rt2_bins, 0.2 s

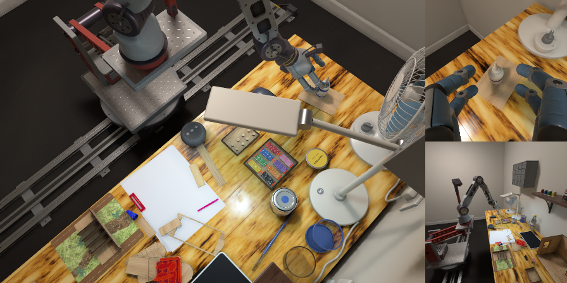R 820 329 115, 48 53 -69, 75 -67 0, 62, tips 18 -39 147, 18 39 147, -18 39 147, -18 -39 146. Camera 1049 -297 980, -32 23 -92, 68 73 -6

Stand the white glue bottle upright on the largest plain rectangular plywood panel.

0 115 113 160 128 128 128 129 128 128 128 128 128 128 128 128 128 128 128 128
